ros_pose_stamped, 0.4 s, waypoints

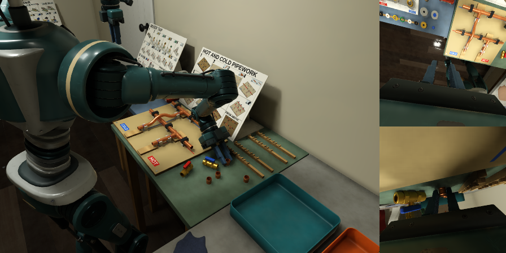R 392 -397 17, -32 -74 -59, 92 -40 0, 20. L 444 151 363, 0 0 -100, -40 -92 0, 30. Base. Camera -301 -658 683, 70 43 -58, 53 -85 1
right_pose: {position: {x: 0.3917, y: -0.3969, z: 0.0173}, orientation: {x: 0.744, y: 0.491, z: -0.379, w: 0.248}}
right_gripper: {position: 0.0196}
left_pose: {position: {x: 0.4437, y: 0.1509, z: 0.3631}, orientation: {x: -0.979, y: 0.204, z: -0.001, w: 0.000}}
left_gripper: {position: 0.0303}
base: {forward: 0.0000, left: 0.0000, turn_left: 0.000}

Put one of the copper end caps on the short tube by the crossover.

right_pose: {position: {x: 0.3925, y: -0.3963, z: 0.0213}, orientation: {x: 0.744, y: 0.491, z: -0.379, w: 0.247}}
right_gripper: {position: 0.0000}
left_pose: {position: {x: 0.4437, y: 0.1509, z: 0.3630}, orientation: {x: -0.979, y: 0.204, z: -0.001, w: 0.000}}
